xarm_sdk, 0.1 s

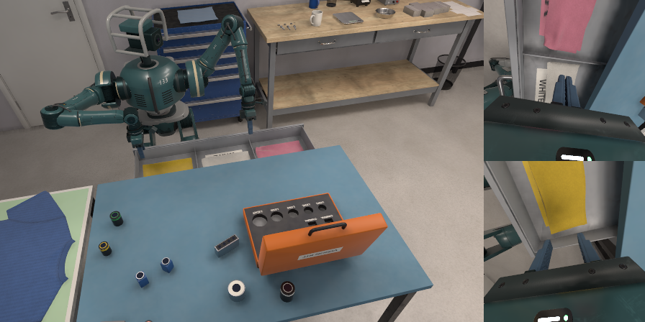R 311 -93 842, 0 0 -100, 100 -1 0, 50. L 287 442 845, 31 0 -95, 95 -1 31, 1. Base. Camera 1543 155 1857, -71 14 -69, 21 98 -3
right.set_servo_cartesian([311.2, -93.3, 841.6, 180.0, 0.1, 89.5])
right.set_gripper_position(383)
left.set_servo_cartesian([286.5, 441.7, 845.2, 161.8, 0.1, 89.5])
left.set_gripper_position(11)
base.move(0.0, 0.0, 0.0)

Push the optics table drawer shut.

left.set_servo_cartesian([276.6, 450.0, 844.1, 160.3, 0.1, 89.5])
left.set_gripper_position(0)
base.move(0.0, 0.1, 0.0)
